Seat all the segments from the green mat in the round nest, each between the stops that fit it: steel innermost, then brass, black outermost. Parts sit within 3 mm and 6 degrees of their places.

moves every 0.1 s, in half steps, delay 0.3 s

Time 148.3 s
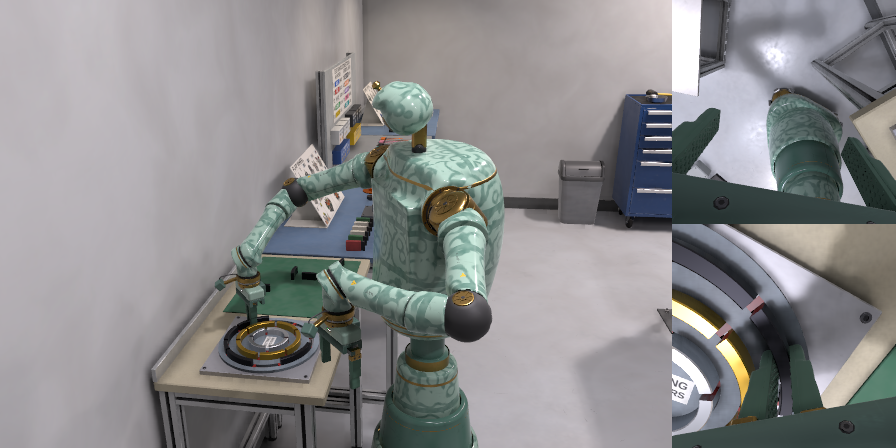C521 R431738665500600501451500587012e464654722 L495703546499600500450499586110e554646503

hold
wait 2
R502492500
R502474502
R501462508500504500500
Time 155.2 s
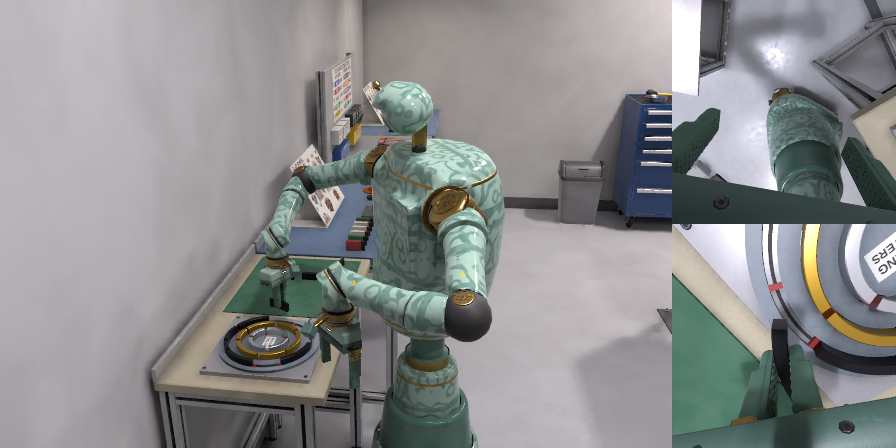C521 R452727671500600500450500413012e470650736 L495703546499600500450499586110e554645503

R502536498
R502526502
R502510502
hold
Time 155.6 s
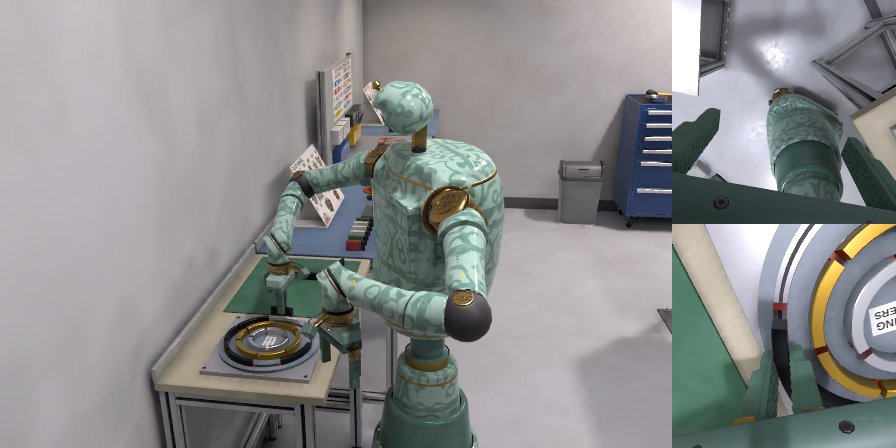C521 R454731667500600500472500404012e469652734 L495703546499600500450499586110e554645503

R500498500
hold
R500500500
R502502500502498498500
R502506500
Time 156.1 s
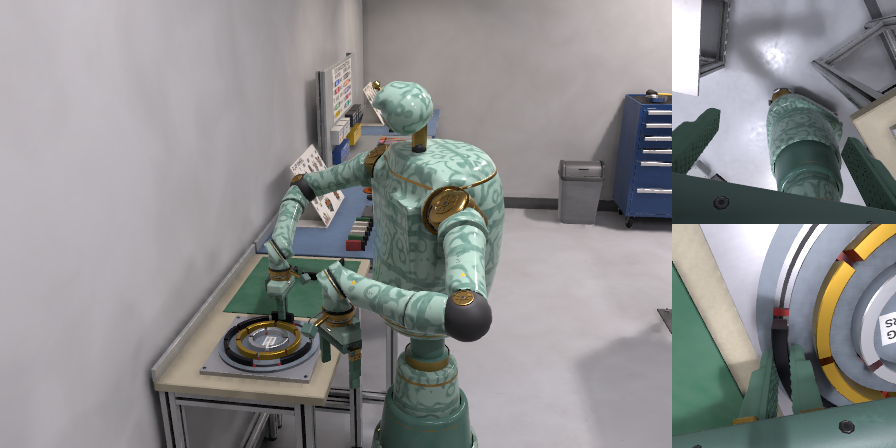C521 R454735667500600500473500404012e470654734 L495703546499600500450499586110e554645503

R500510500500500500500
R500512502
R502512502
hold
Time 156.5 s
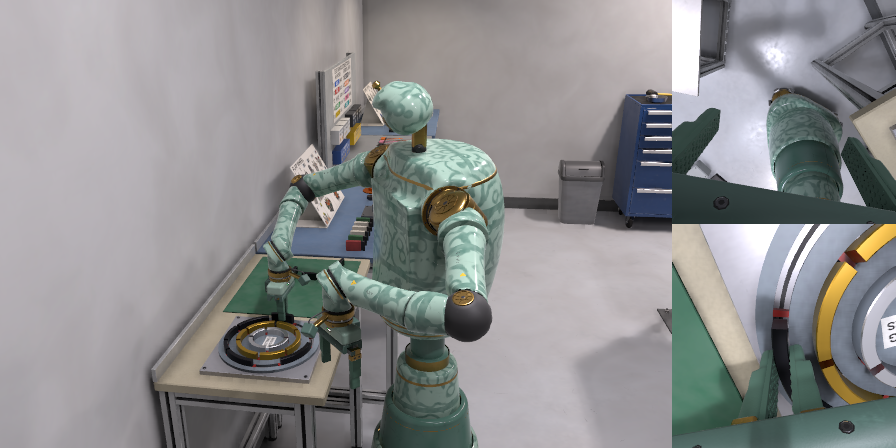C521 R454736667501600500473501404012e469654733 L495703546499600500450499586110e554645503

R500502500
hold
hold
R500500500500500500513
